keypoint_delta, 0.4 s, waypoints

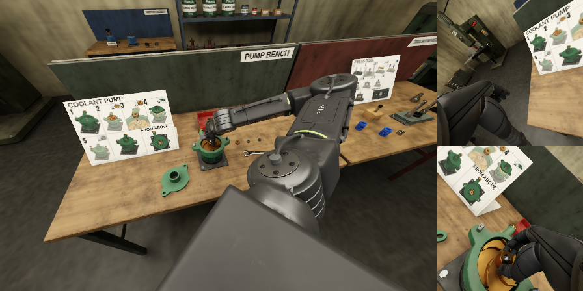R -34 476 462, -1 100 0, -42 0 91, 21, tips 13 21 105, 20 54 106, 6 55 105, -9 36 47, -18 35 43. L -476 293 121, 0 100 0, 83 0 -56, 81, tips 13 10 103, 18 -89 104, 3 -90 105, -11 -90 102, -24 -88 86. Base. Head -56 48. Camera 598, 0 74 67, 100 0 0

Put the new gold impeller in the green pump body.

R501504500493500514506500487t502517495i498490497m500494497r500499500l500500500 L500500500 B500500500 E501500
